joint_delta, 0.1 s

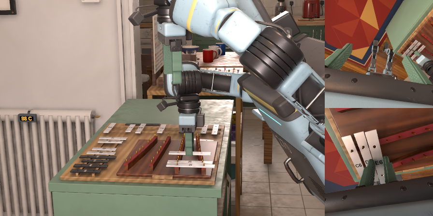R joints 126 41 -80 130 100 -97 109, 374 -143 74, 0 0 -100, -31 -95 1, 19. L joints 164 25 -89 76 -55 115 -121, 471 146 366, 0 0 -100, 0 -100 0, 110. Torso joints 325. Base. Camera 679 1368 600, -14 -96 -25, -99 16 -3

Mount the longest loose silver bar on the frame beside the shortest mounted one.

R494500496501491503500481 B500500500
